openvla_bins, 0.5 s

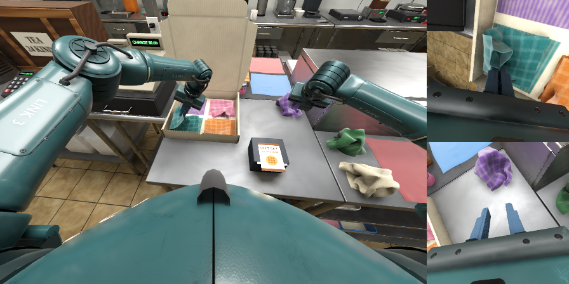R 329 -144 538, 27 3 96, 90 34 -27, 30. L -134 -124 625, -44 52 73, 89 34 30, 3. Base. Head 0 52. Camera 496, 0 -62 -79

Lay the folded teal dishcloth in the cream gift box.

128 128 128 128 128 128 69 136 133 134 128 124 131 0 128 128 128 128 128
